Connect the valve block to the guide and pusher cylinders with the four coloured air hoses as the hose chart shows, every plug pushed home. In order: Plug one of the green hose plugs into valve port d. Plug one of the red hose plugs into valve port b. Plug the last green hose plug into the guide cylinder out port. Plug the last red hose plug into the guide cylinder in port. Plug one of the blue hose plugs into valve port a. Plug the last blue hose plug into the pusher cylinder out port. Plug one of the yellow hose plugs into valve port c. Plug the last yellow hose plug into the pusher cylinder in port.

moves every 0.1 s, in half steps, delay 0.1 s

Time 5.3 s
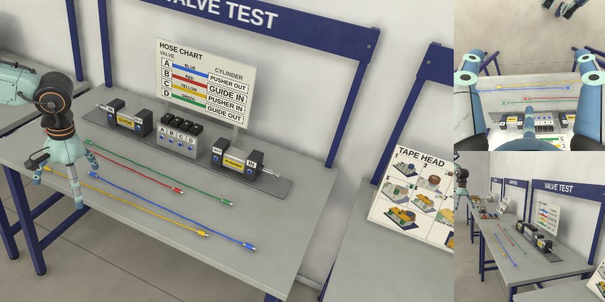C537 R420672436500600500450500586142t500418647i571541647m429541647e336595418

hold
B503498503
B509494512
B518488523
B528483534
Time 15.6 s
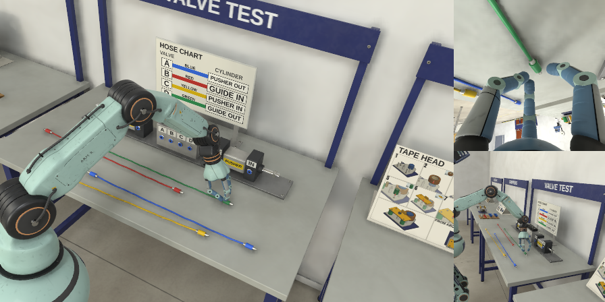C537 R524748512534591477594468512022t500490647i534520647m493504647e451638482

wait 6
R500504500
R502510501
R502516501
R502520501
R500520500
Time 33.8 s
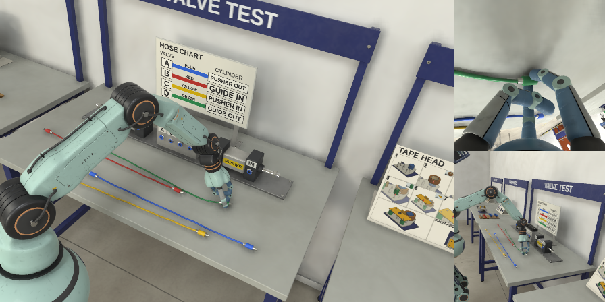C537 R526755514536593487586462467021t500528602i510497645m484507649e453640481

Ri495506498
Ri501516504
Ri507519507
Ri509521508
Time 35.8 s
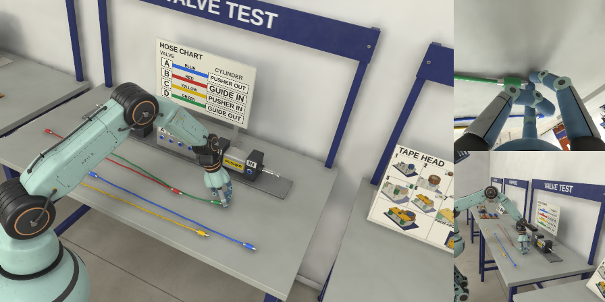C537 R525755513535593486587462467020t500528600i509505646m487509648e453640481

Rt500500501i501501501
Ri502502501
Ri502503501
R500500500t500500499m501498499
R499494502
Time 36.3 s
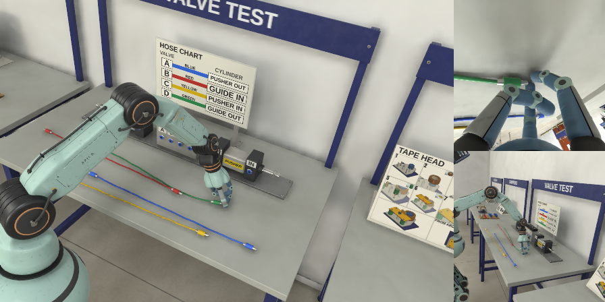C537 R525755513535593486587462467021t500528601i511507647m488509648e453640481

R497484500t500499501i500499500m501499500
R492476501500496500500t500498501
R482480501502490501500i499498499
R470490500502486504500
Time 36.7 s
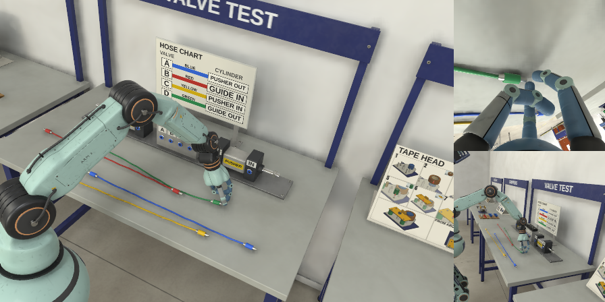C537 R524751514535593488587463469019t500527601i511507647m489508648e451636480

R467496500502484504500t500500499
R467498500500486503500t500501498
R474500501500490503500t500501497
R482502501500492503500t500501499
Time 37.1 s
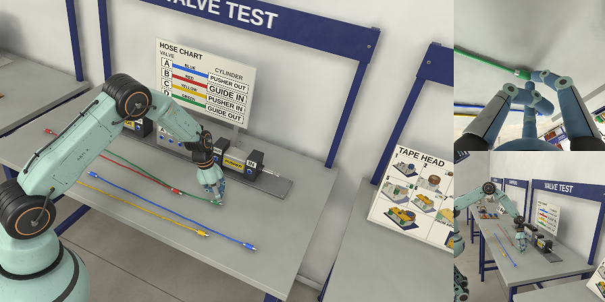C537 R517751514534594492591465478019t500527600i510506646m489508648e448631479

hold
hold
R500500500t500499500
hold
Ri502501500m498501500
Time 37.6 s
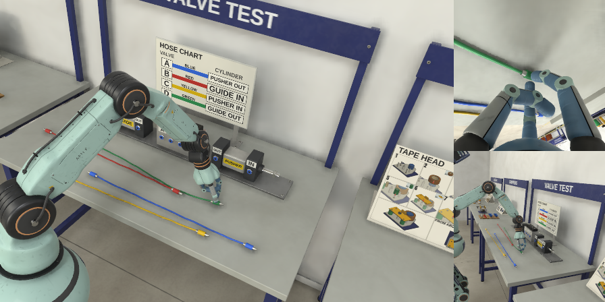C537 R515751514534594493592466481019t500527599i510506646m489508648e447631478

Rt500500499
Rm498500500
Rt500500499i502501500m498500500
Ri502501500m498501500
Ri502501500m498501500
Rt500501501i502501500m498501500
Rt500501502i502501500m498501500
Ri502501500m498501500
Rt500501503i502501500m498501500
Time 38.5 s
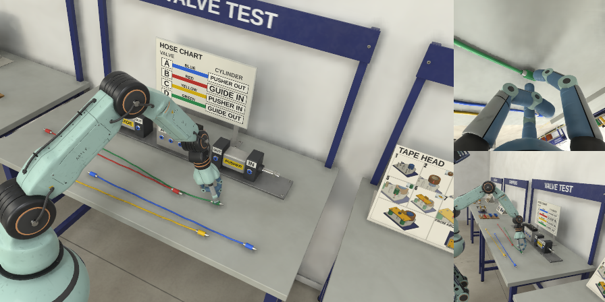C537 R515751514534594493592466481027t500528600i515508646m484510648e447631478

Ri502501500m498501500
Ri502501500m498501500
Ri502502500m498501500
Rt500500499i502502500m498501500
Rm498501500
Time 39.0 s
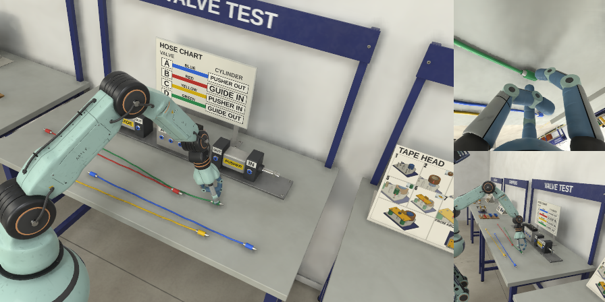C537 R515751514534594493592466481032t500528601i518511646m481511648e447631478

Ri502501500m498501500
Rt500500501i503501500m498501500
Ri503501500
Ri503502500m498501499
Ri503502500
Rt500500499
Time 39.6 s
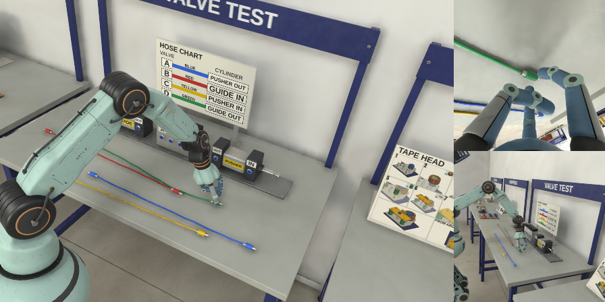C537 R515751514534594493592466481036t500528602i521512646m479512647e447631478

Rm500500499
hold
Rt500500501
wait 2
R498502499500502500500
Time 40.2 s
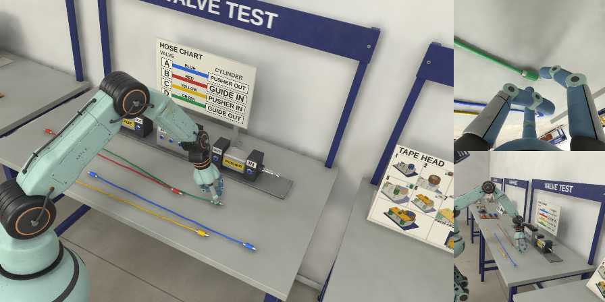C537 R515751514534594493592466481037t500528602i523513646m479512646e447631478

R500504497500506500500t500500499
R500508497500508500500
R500512497500508500500
R498514499500506500500t500500501
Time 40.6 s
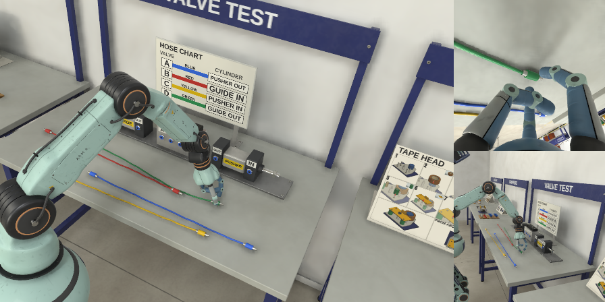C537 R515752513533594492591466476037t500528602i523513646m479512646e448632479

R500512500
R502510501
R502508501
Rt500500499
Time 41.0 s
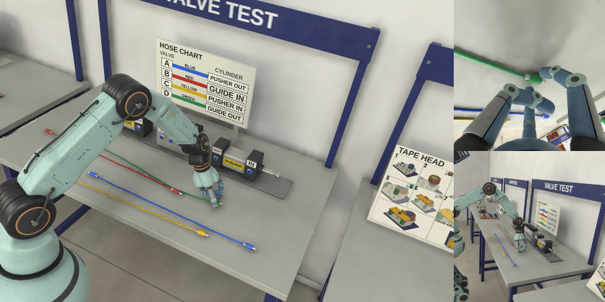C537 R515755513533594491591466475037t500528603i523513646m479512646e449633480

hold
hold
Rt500500501i498499501m502499501
Rt500500501
hold
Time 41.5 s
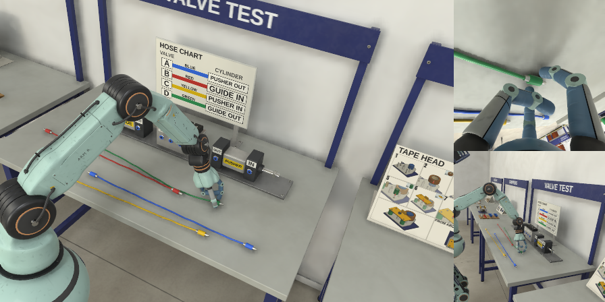C537 R515755513533594491591466475036t500529603i522513647m480512647e448634480

Ri498499501m502499501
Rt500500499m502499500
Ri498499500m502499500
Ri497498500m503498500
Rt500500501m503498500
Rt500500501i497498500
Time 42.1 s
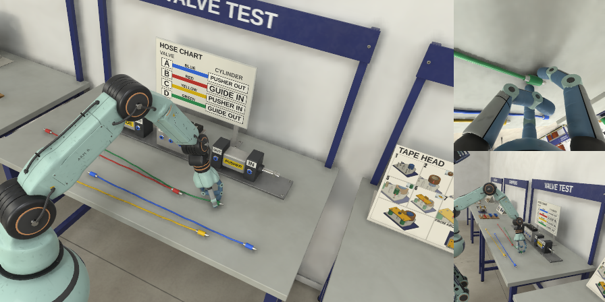C537 R515755513533594491591466475031t500529602i519511648m483510648e448634480

Ri497498499m503498499
Ri496498499
Rt500500499i496498499m502499499
hold
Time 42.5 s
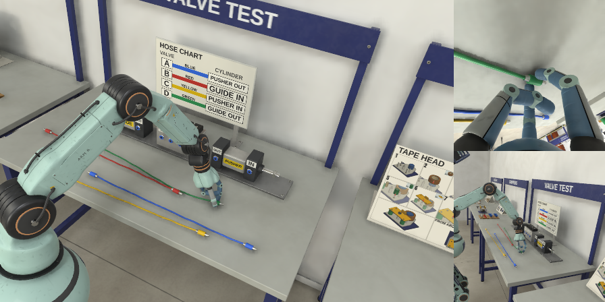C537 R515755513533594491591466475027t500529603i516509647m485508647e449634480

hold
R500498500i496498499m502499500
R500496500m503499499
R500492500t500500501i496498498m504499499
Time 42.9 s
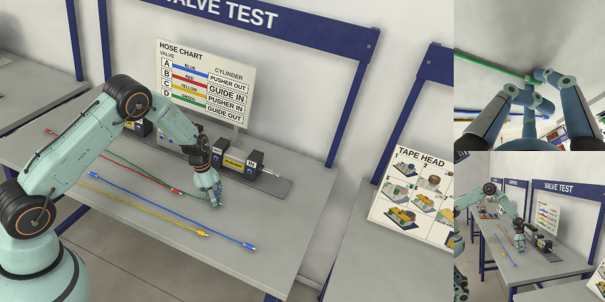C537 R515755513533594491591466475025t500529602i514508647m485508647e448633480

R500492500
R500494500t500500499m505499498
R500496500t500500499i496500498m505500498
hold
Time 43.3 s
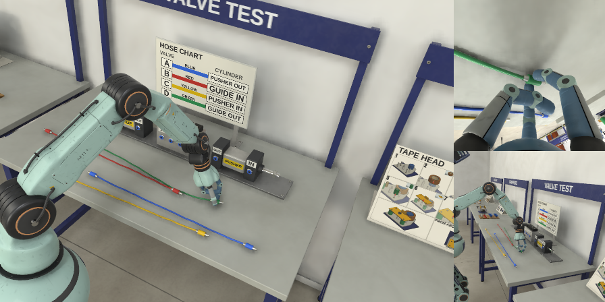C537 R515753513533594491591466475024t500529602i514507647m486507647e448632479

hold
hold
hold
hold
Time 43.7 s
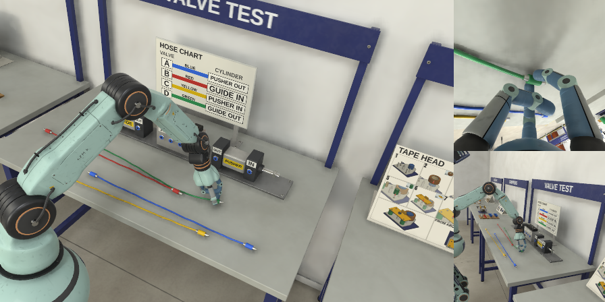C537 R515753513533594491591466475024t500529602i514508647m487508647e448632479

hold
hold
hold
hold
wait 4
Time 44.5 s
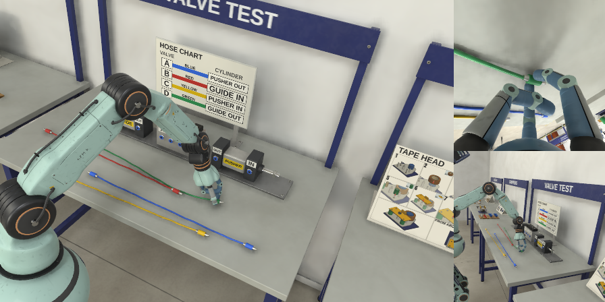C537 R515753513533594491591466475024t500529602i514508647m487508647e448632479

hold
R500490503500498500500
R501480506500496500500
R500470507500494500500
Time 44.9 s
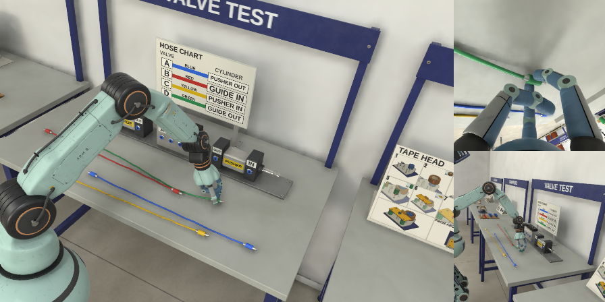C537 R515751514533594492591466476024t500529601i514508647m487508647e447631479

R498462509500492500500
R498456513500488500500
R496456519500486500500
R492464524500480500500
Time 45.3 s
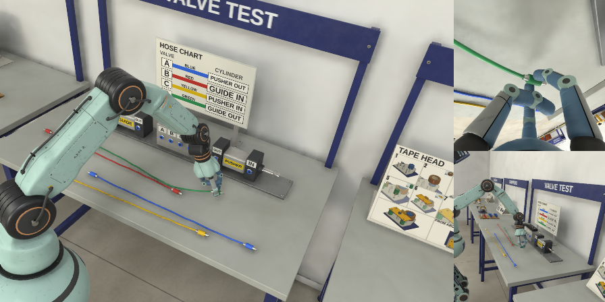C537 R515742517534594495593466484024t500528602i514508647m487508647e444626477

R487476528500474500500
R484482531500472500500
R480486533500472500500
R479490532500472500500
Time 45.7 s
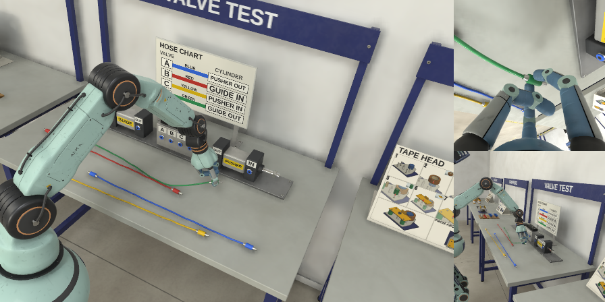C537 R512738523535594501594465501024t500529601i514508647m487508647e441624477

R480492530500472500500
R477494530500472500500t500500501i501500501m498500501
R475494529500472500500
R475494529500474500500t500499499
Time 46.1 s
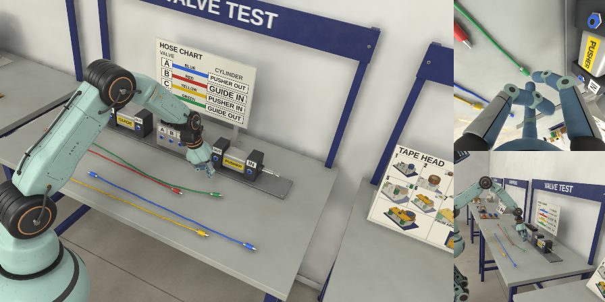C537 R506736531534594509591465523022t500529602i512507646m488508646e438622477

R474494531500474500500t500499499
R473496532500472500500i501500500
R475496534500472503500t500499500
R476498532500472503500
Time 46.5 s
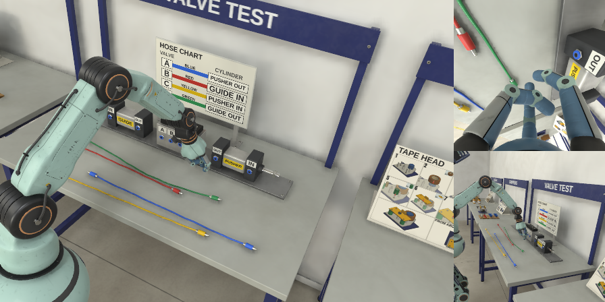C537 R500735538531594515584466542022t500527601i513507646m487508647e436621478

R474500531500472500500
R474500531500472500500t500500499
R474502531500472500500
R474506531499472502500t500500499
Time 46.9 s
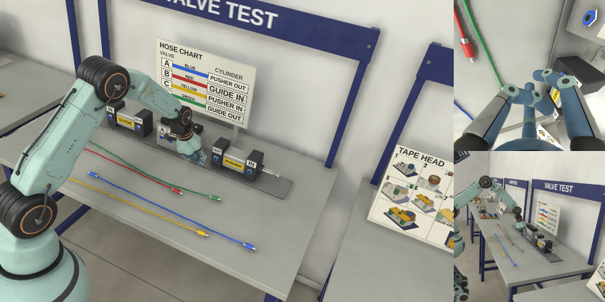C537 R494735545527594521573466559022t500527600i513508646m487508647e434622480

R473508532499472502500t500500499
R473510532499474502500t500500499
R473512532499474502500
R471516535498472503500t500501501
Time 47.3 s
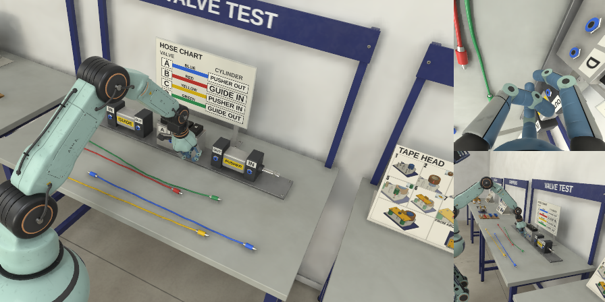C537 R488737552521595525560467573022t500527599i513508646m487508647e434624482

R471516535498472503500
R475514529498476503500t500501502
R479512524499480502500
R484510518499486502500t500499499
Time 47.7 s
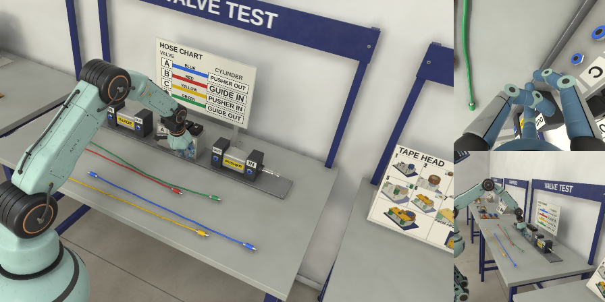C537 R482740559515595526546470584023t500528601i513508646m487508647e433627486

R490506513499490502500t500499500
R495504506t500499499
Rt500500499
Rt500501500
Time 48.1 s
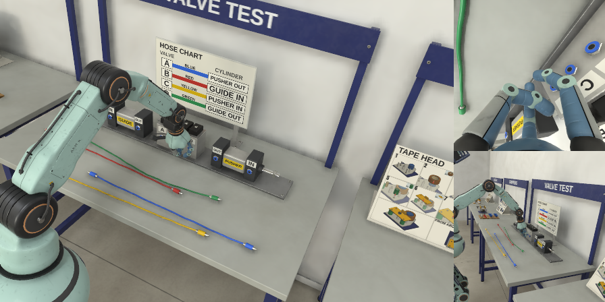C537 R481741561513596526542471586022t500528600i513508646m487508647e433628487

hold
Rt500501502i502501500m498501500
Rt500500502
Ri502501500m498501500
Rt500499500i502501500m498501500
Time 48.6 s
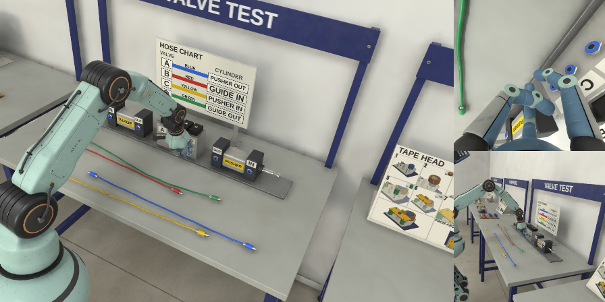C537 R481741561513596526542471586027t500528602i516509646m484509647e434628487

Ri502501500m498501500
Ri502501500m498501500
Rt500500499i502501500m498501500
Ri502501500m498501500
Rt500501500i502501500m498501500
Rt500501501i502502500m498501500
Ri503502500
Rm498501500
Rm498501500
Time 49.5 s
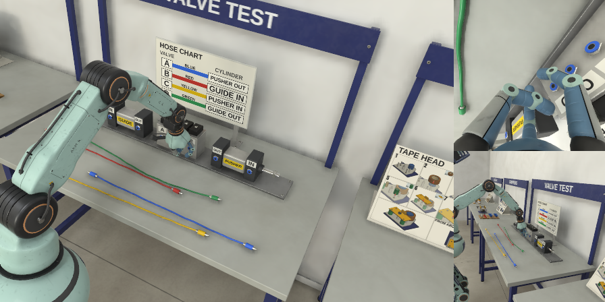C537 R481741561513596526542471586033t500529602i520512646m481511647e434628487

Rm498501500
R506500495500504500500
R514500491499510502500
R521500486499518502500
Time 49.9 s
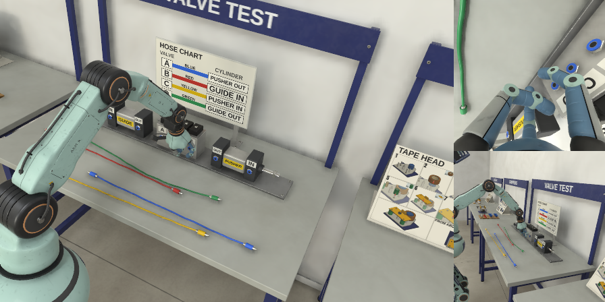C537 R482741560514596526544471585035t500529602i521512646m479512647e434628487

R526502479498524503500
R529500475498526503500
R533500473496530502500
R535500471496530502500
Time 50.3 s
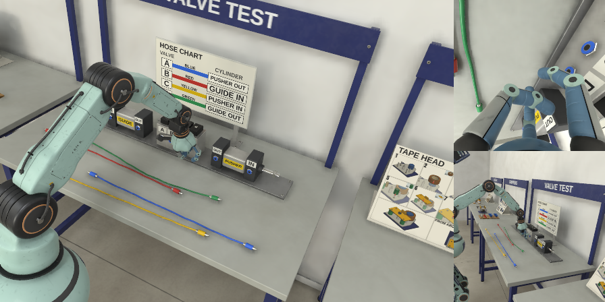C537 R489741554516596521562474574035t500529602i521512646m479512647e436629486

R532500471496530502500
R532500471497532500500
R530502470499532502500
R527504470499530502500
